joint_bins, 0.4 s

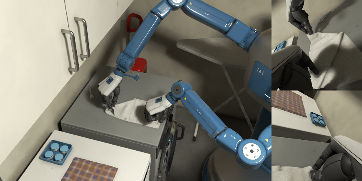R joints -54 143 17 87 112 -14 25, 861 -421 906, -1 0 -100, 99 14 -1, 0, tips 19 56 177, 23 74 179, 9 64 89, -14 61 80, -31 59 73. L joints 67 6 -77 96 39 -78 51, 676 -237 872, 0 -1 -100, -84 55 0, 27, tips 21 -33 176, 21 -100 178, 9 -62 106, -14 -57 94, -30 -55 85. Torso joints 323. Camera 1300 740 2044, -35 -68 -64, -89 46 0

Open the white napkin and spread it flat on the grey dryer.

128 128 128 128 128 128 128 0 128 128 128 128 128 128 128 128 128 128 128 128 128 128 128 128 128 128 128 128 128 128 50 128 128 128 128 128 128 128 128 128 128 128 128 128 128 128 128
